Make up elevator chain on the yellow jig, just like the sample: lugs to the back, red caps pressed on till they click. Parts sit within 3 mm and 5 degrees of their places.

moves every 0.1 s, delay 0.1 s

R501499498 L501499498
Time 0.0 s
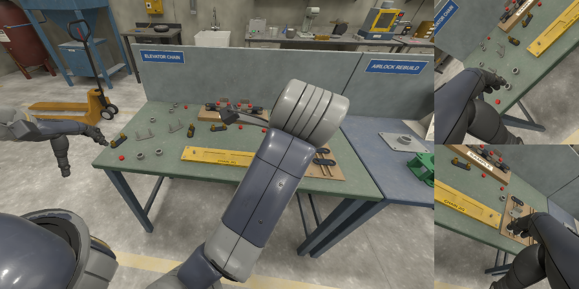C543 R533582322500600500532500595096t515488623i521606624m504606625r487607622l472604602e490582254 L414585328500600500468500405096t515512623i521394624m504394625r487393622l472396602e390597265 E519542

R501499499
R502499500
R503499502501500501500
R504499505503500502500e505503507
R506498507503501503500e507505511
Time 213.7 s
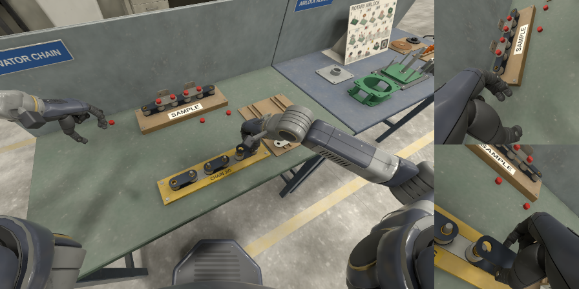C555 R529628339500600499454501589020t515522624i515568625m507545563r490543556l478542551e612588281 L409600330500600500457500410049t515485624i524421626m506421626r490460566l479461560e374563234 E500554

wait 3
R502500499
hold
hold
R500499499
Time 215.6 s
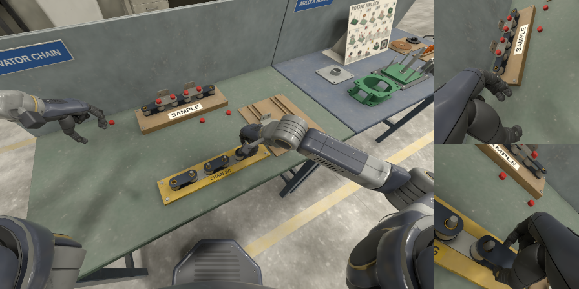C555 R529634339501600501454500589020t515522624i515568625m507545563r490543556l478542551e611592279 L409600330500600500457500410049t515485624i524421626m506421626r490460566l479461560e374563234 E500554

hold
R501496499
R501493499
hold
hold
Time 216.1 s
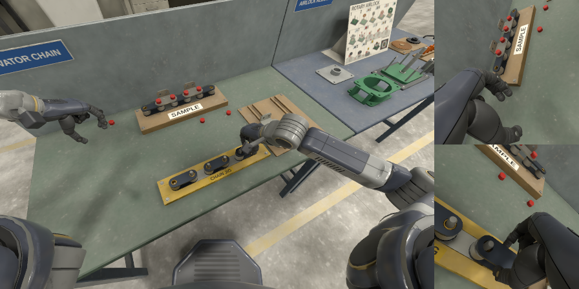C555 R529633339501600500454500589020t515522624i515568625m507545563r490543556l478542551e611591280 L409600330500600500457500410049t515485624i524421626m506421626r490460566l479461560e374563234 E500554

hold
R500499499
R499499499501501500500
R500500499
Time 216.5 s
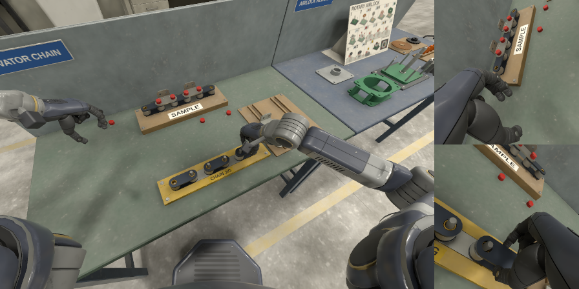C555 R529632339501600500454500589020t515522624i515568625m507545563r490543556l478542551e611591280 L409600330500600500457500410049t515485624i524421626m506421626r490460566l479461560e374563234 E500554

R500502498
hold
R501500499
R501500500
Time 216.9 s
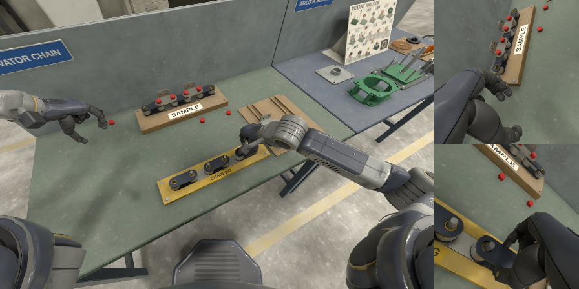C555 R529633339501600501455499589020t515522624i515568625m507545563r490543556l478542551e610592280 L409600330500600500457500410049t515485624i524421626m506421626r490460566l479461560e374563234 E500554

R500500499
hold
hold
R501500499
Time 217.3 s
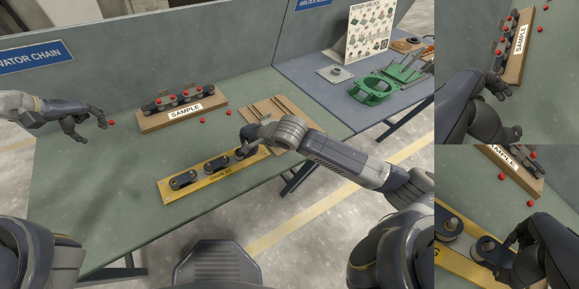C555 R529633339501600501455499589020t515522624i515568625m507545563r490543556l478542551e610592280 L409600330500600500457500410049t515485624i524421626m506421626r490460566l479461560e374563234 E500554

R502500499
hold
hold
R500500500
hold
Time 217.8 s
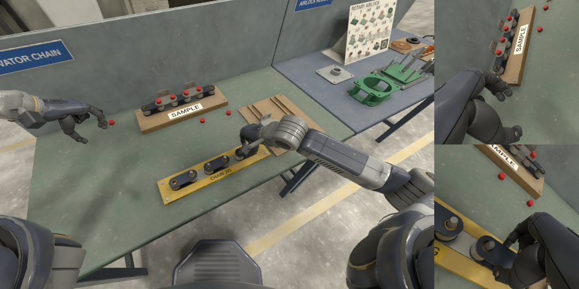C555 R529633339501600501455499589020t515522624i515568625m507545563r490543556l478542551e611592279 L409600330500600500457500410049t515485624i524421626m506421626r490460566l479461560e374563235 E500554

R500500499
hold
R501501499
Re501497501
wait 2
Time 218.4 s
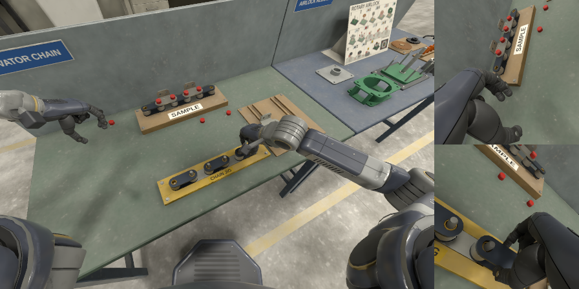C555 R529634339501600501455499589020t515522624i515568625m507545563r490543556l478542551e611591280 L409600330500600500457500410049t515485624i524421626m506421626r490460566l479461560e374563235 E500554

R500498499
R500495499
hold
R501497498
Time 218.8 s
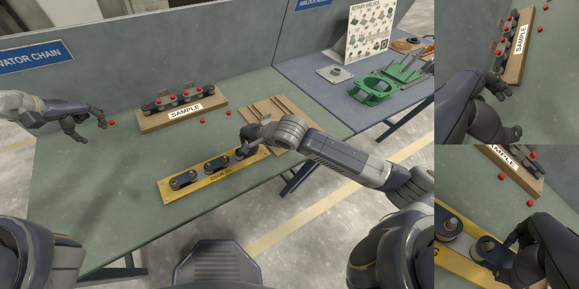C555 R529633339501600501455500589020t515522624i515568625m507545563r490543556l478542551e611591280 L409600330500600500457500410049t515485624i524421626m506421626r490460566l479461560e374563235 E500554

hold
hold
R501500500500499500500
hold
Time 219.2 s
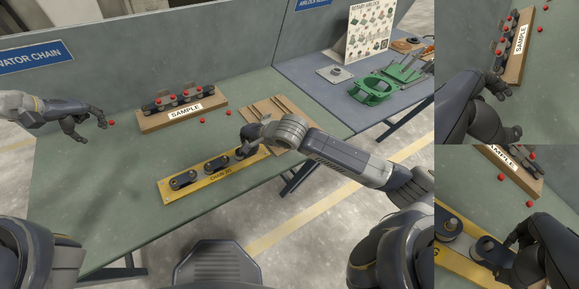C555 R529632339501600501455499589020t515522624i515568625m507545563r490543556l478542551e611591280 L409600330500600500457500410049t515485624i524421626m506421626r490460566l479461560e374563234 E500554

R501501499
R501502499
hold
hold
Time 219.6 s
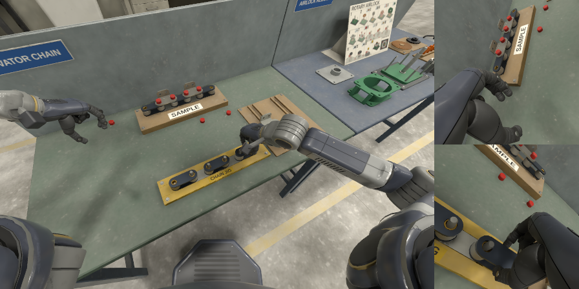C555 R529633339501600501454500589020t515522624i515568625m507545563r490543556l478542551e611591280 L409600330500600500457500410049t515485624i524421626m506421626r490460566l479461560e374563234 E500554

R500500499
hold
R500500498
hold
R501500498
hold
R501500499
hold
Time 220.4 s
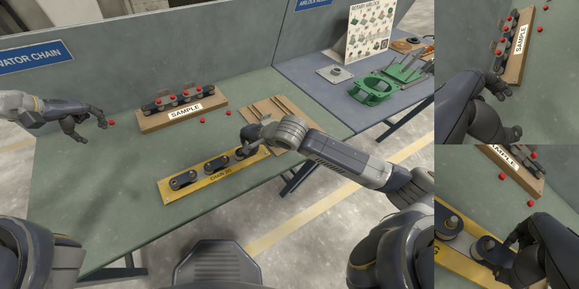C555 R529634339501600501454500589020t515522624i515569625m507545563r490543556l478542551e611591279 L409600330500600500457500410049t515485624i524421626m506421626r490460566l479461560e374563234 E500554

R501500500
R500501500
R500501499
hold
hold
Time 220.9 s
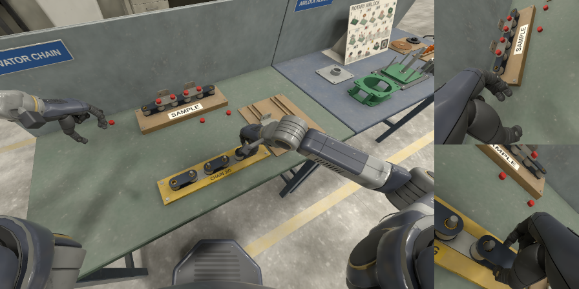C555 R529634339501600501454500589020t515522624i515569625m507545563r490543556l478542551e611591279 L409600330500600500457500410049t515485624i524421626m506421626r490460566l479461560e374563234 E500554

R501497498
R501494498
R500494499
hold
hold
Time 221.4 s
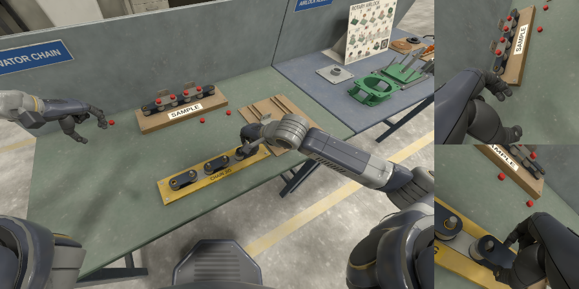C555 R529633339501600501454500589019t514522624i515569625m507545563r490543556l478542551e611591280 L409600330500600500457500410049t515485624i524421626m506421626r490460566l479461560e374563234 E500554

hold
R499499498501499498500
R499499498502499496500
R498499498503500495500
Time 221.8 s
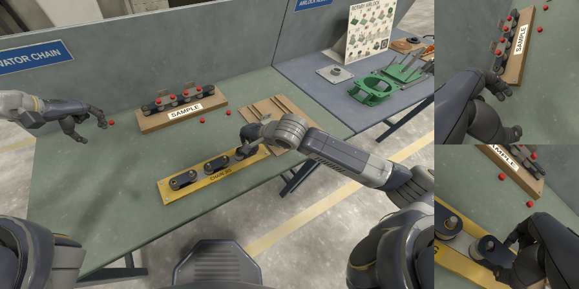C555 R529633339503600502453500588019t514522624i515569625m507545563r490543556l478542551e611590280 L409600330500600500457500410049t515485624i524421626m506421626r490460566l479461560e374563234 E500554

R498499498503500494500
R499499499503500494500
R500499499503500495500
R500499499
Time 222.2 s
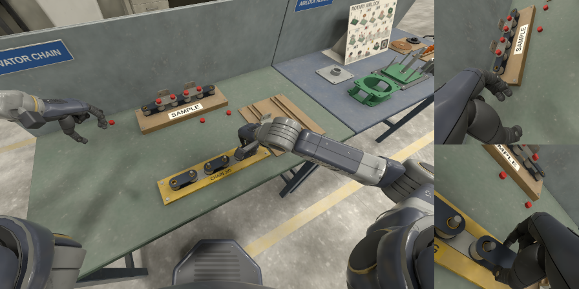C555 R528632339512599506453500588020t515522624i515569625m507545563r490543556l478542551e609590284 L409600330500600500457500410049t515485624i524421626m506421626r490460566l479461560e374563234 E500554

hold
hold
R501499499499500502500
R502500499499501503500
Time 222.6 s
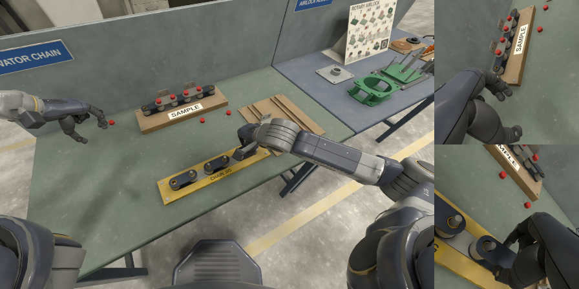C555 R528632339513599507453500588020t515522624i515569625m507545563r490543556l478542551e608589285 L409600330500600500457500410049t515485624i524421626m506421626r490460566l479461560e374563234 E500554

R502500499499501503500
R502500499499501503500
R502500500499501504500
R502500500499501504500
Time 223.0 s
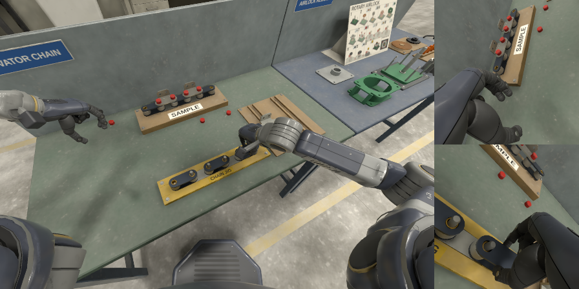C555 R529633339508600505454499589020t515522624i515569625m507545563r490543556l478542551e609590283 L409600330500600500457500410049t515485624i524421626m506421626r490460566l479461560e374563234 E500554

R501501499499500502500
R501502499e501498500
Re500497501
R500501499
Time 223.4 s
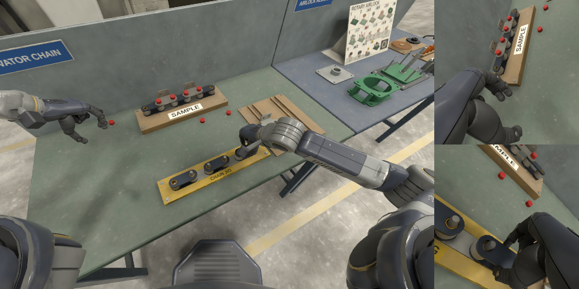C555 R529633339505600504454499589020t515522624i515569625m507545563r490543556l478542551e610591281 L409600330500600500457500410049t515485624i524421626m506421626r490460566l479461560e374563234 E500554

hold
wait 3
R501501498
hold
R501501499
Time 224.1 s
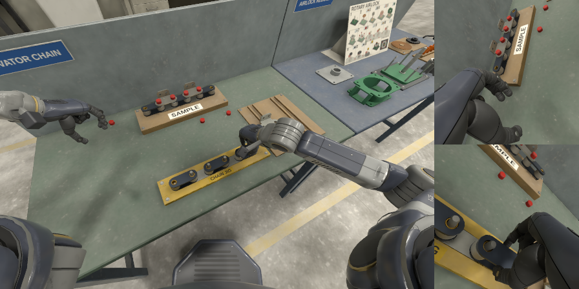C555 R529634339505600504455499589019t515522624i515569625m507545563r490543556l478542551e610591281 L409600330500600500457500410049t515485624i524421626m506421626r490460566l479461560e374563235 E500554

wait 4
R501502499
hold
hold
R501498499
R501495499
R500495499
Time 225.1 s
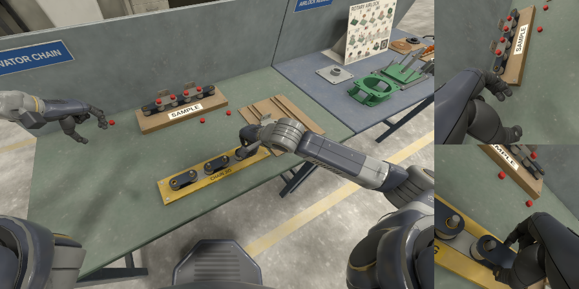C555 R529634339505600504455499589019t515522624i515569625m507545563r490543556l478542551e610591281 L409600330500600500457500410049t515485624i524421626m506421626r490460566l479461560e374563235 E500554

R500497499
hold
hold
R501499500500500501500
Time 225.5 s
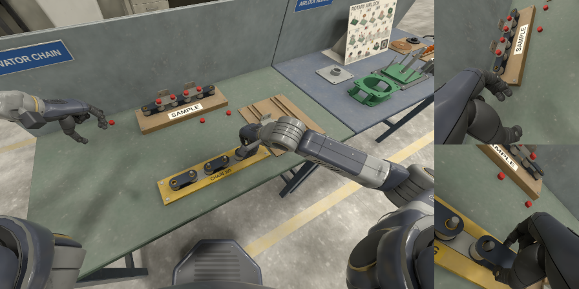C555 R529633339505600504455499589019t515522624i515569625m507545563r490543556l478542551e610591281 L409600330500600500457500410049t515485624i524421626m506421626r490460566l479461560e374563234 E500554

R501500500499500501500
R501500500499500501500t499509498
R501500500499500502500
hold
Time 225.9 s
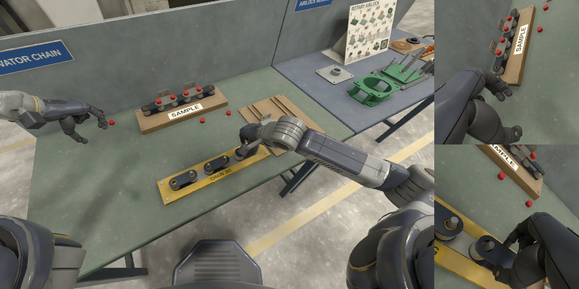C555 R529633339504600503455499589019t515522624i515569625m507545563r490543556l478542551e610591281 L409600330500600500457500410049t515485624i524421626m506421626r490460566l479461560e374563234 E500554

hold
R501499499
hold
hold
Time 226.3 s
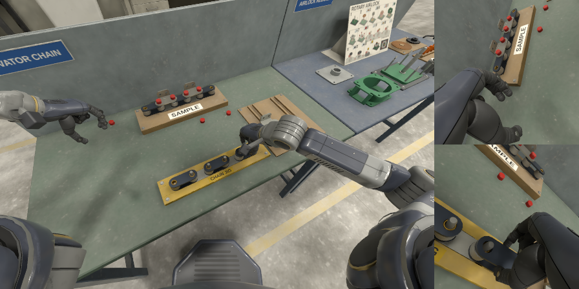C555 R529633339503600502455499589019t514522624i515569625m507545563r490543556l478542551e611591280 L409600330500600500457500410049t515485624i524421626m506421626r490460566l479461560e374563234 E500554

Rt502509499
R500500499500501500500
R500500499500502500500
R501500499500502500500
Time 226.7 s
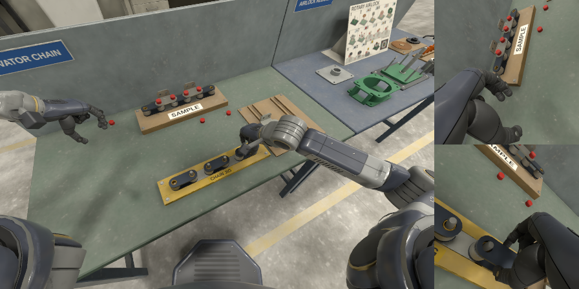C555 R529633339503600502456499590020t515522624i515569625m507545563r490543556l478542551e610591280 L409600330500600500457500410049t515485624i524421626m506421626r490460566l479461560e374563234 E500554

hold
hold
R500501499
R500503499
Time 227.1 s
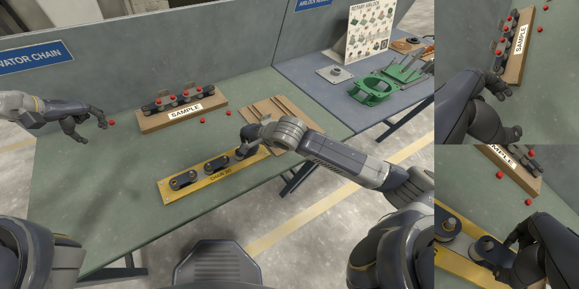C555 R529633339503600502457499590020t515522624i515569625m507545563r490543556l478542551e610592280 L409600330500600500457500410049t515485624i524421626m506421626r490460566l479461560e374563234 E500554

R501503499
hold
hold
hold
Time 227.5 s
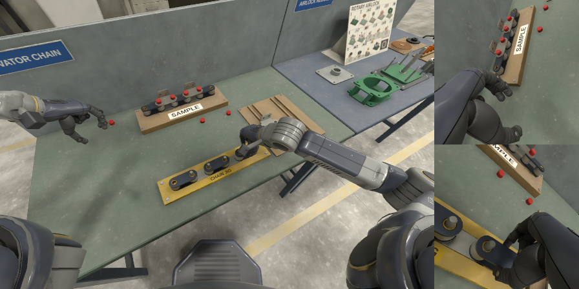C555 R529635339503600502457500590019t515522624i515569625m507545563r490543556l478542551e610592280 L409600330500600500457500410049t515485624i524421626m506421626r490460566l479461560e374563234 E500554

Rt500505499i500496499
Rt500499500i500499500
Rt500498500i500501500
Rt500497500i500503500
Rt500497500i500504500
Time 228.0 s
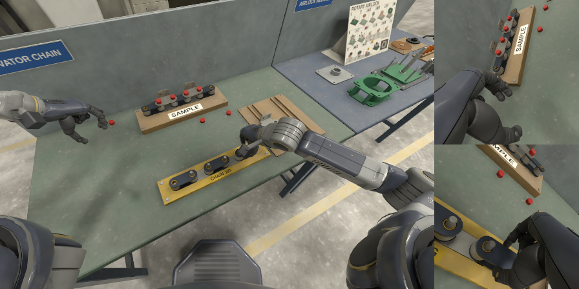C555 R529635339503600502457499590023t515520624i515570625m507545563r490543556l478542551e610592280 L409600330500600500457500410049t515485624i524421626m506421626r490460566l479461560e374563234 E500554

Rt500493500i500509500m500499503r500499502l500499501
Rt500495500m500499506r500497503l500500503
Rr500498506l500499503
Rm499500506r500499504l501498506
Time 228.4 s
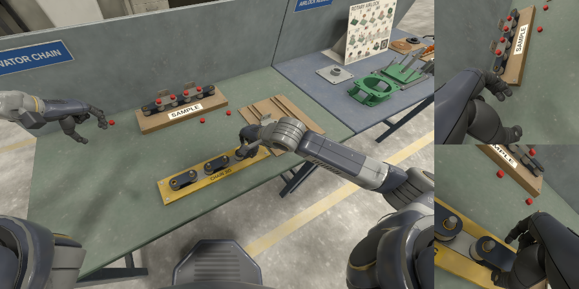C555 R529634339503600502457499590031t515515624i515579625m507544567r490541558l478541553e610592280 L409600330500600500457500410049t515485624i524421626m506421626r490460566l479461560e374563234 E500554

Rm499500506r500500503
Rr500500502l500500503
Rr500500502l500500502
Rr500500502
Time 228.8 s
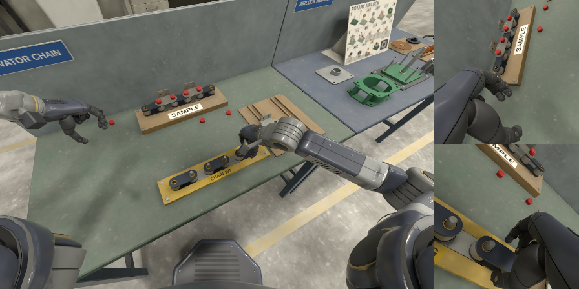C555 R529634339503600502457499590032t515514624i515579625m506544574r490540563l478540558e610592280 L409600330500600500457500410049t515485624i524421626m506421626r490460566l479461560e374563234 E500554

Rr500500502
R500496499r500500502
R500490499
R500482499r500500501e502489507
R501474499e503484509
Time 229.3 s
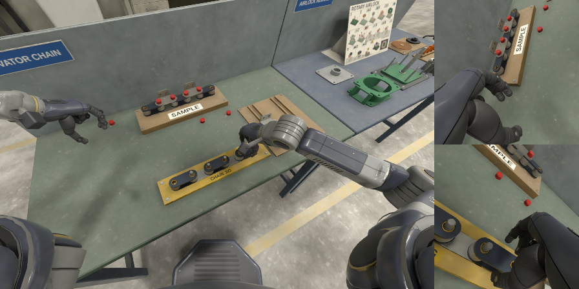C555 R529632339503600502457499590032t515514624i515579625m506544574r490540565l478539559e610591281 L409600330500600500457500410049t515485624i524421626m506421626r490460566l479461560e374563234 E500554

R501473499
R500479498
R500487498
hold
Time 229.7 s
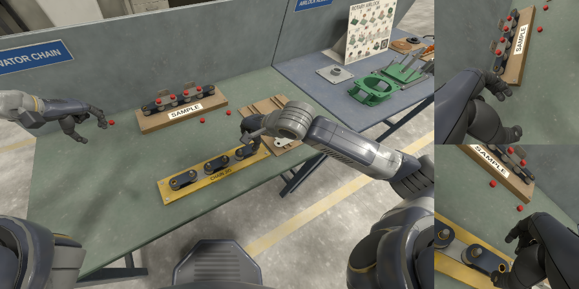C555 R529621339503600502457499590032t515514624i515579625m506544574r490540566l478539559e611585284 L409600330500600500457500410049t515485624i524421626m506421626r490460566l479461560e374563235 E500554

hold
R501500500
hold
Ri500501500m500500501
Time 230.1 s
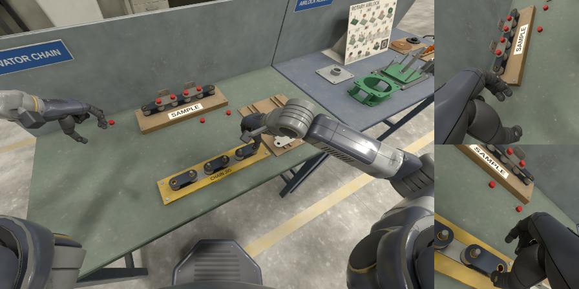C555 R529621339503600502457500590032t515514624i515579625m506544574r490540566l478539559e611585284 L409600330500600500457500410049t515485624i524421626m506421626r490460566l479461560e374563234 E500554

Rt500494501i502508501m500501512
Rt500485501i505514501m499514535
Rt500478499i506521499m499537546
Rt500480498i506518498m501557537
Ri505512498m501543518
